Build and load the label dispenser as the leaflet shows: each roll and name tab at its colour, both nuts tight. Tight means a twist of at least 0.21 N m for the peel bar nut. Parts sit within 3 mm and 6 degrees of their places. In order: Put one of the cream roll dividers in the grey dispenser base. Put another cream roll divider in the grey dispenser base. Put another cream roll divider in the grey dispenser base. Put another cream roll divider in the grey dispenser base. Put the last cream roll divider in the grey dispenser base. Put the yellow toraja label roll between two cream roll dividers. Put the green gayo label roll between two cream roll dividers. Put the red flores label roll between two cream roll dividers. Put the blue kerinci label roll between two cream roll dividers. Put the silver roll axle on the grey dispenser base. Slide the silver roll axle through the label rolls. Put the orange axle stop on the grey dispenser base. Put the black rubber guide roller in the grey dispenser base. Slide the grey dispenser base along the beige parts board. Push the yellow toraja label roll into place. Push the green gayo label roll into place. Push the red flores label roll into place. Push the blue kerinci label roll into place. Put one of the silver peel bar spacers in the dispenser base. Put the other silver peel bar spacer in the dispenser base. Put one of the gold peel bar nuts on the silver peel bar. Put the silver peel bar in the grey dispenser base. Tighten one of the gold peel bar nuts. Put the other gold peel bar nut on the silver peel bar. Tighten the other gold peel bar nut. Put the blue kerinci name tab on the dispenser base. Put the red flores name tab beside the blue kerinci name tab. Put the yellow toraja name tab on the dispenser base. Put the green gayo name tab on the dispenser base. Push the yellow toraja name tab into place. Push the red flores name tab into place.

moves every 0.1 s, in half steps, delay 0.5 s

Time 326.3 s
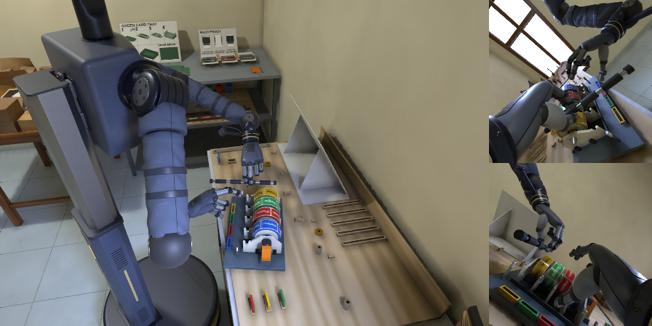C538 R486689433579557521555418515093t515493624i524601625m506601625r490540566l479539559e459640355 L504685457510593465506534594005t515464624i523444625m507444625r490457555l478458551e437624529

L480480547492474501500e443520567
L476480553490468502500
L476478553490468502500
L478482546491468499500
L478488537493468499500
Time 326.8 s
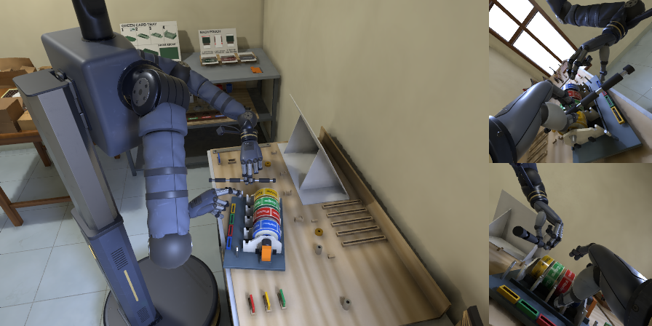C538 R486689433579557521555418515093t515493624i524601625m506601625r490540566l479539559e459639355 L503683459511593465501535594005t515464624i523444625m507444625r490457555l478458551e439617533

R500500500 L478494531495468498500
L480496530495468498500
L483496527494466496500
L484498524496466495500
L484498524496468495500
